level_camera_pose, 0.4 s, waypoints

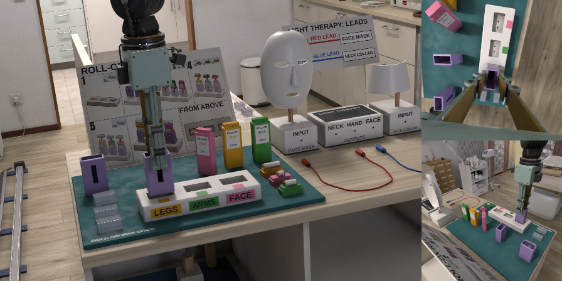R -157 464 1245, 0 100 0, 27 0 -96, 35. Camera 609, -3 33 94, 100 8 0
R461616561500600500527500404035

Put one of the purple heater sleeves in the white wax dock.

R460617561500600500527500404025
